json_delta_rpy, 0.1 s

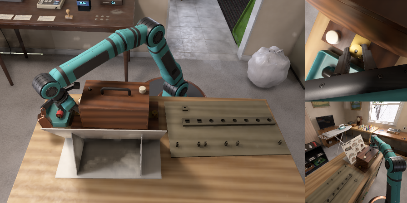R 497 -581 49, -25 38 -89, 84 55 0, 25. Camera 1329 -367 954, -68 11 -72, 11 99 5

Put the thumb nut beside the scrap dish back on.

{"arm": {"position": {"x": -0.8, "y": 0.5, "z": -0.2}, "rotation": {"roll": -0.3, "pitch": -0.2, "yaw": -12.7}, "grip": 0.00}}
